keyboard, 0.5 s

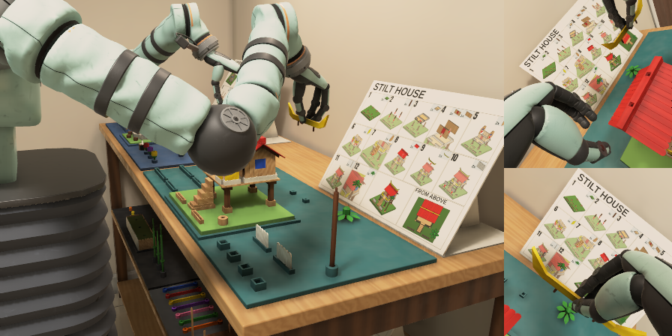R 108 166 919, -7 98 19, 92 -1 40, 0, tips 13 32 104, 17 45 105, 3 45 105. L -49 157 1077, 2 99 -13, -100 1 -1, 29, tips 13 -19 105, 18 -60 105, 4 -60 106. Base. Camera 388, 0 28 96, 100 0 0

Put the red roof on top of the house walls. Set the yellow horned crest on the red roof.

R> a49 r5 w33 L> a23 r6 w41 k7 e18 l1 index 0 -1 0
